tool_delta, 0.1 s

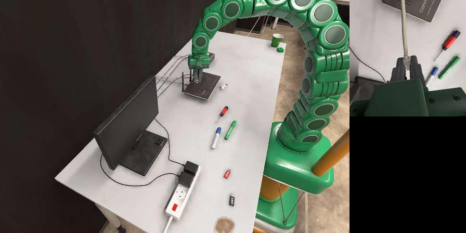R 111 563 817, 0 100 -1, 100 0 8, 12. Camera 764, 0 71 70, 100 0 0

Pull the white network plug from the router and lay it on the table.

R514473486500501517488
